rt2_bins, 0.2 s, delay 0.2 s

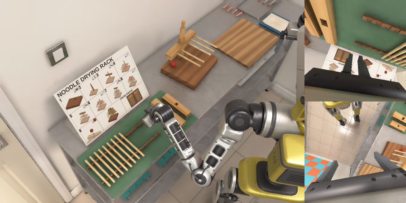R 340 29 445, 0 0 -100, 0 100 0, 110. L 169 578 104, 41 43 -80, -83 54 -14, 17. Base. Camera -570 426 1253, 58 10 -81, 17 -99 0

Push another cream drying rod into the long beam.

0 128 128 128 128 128 128 0 96 141 121 133 135 126 216 128 128 128
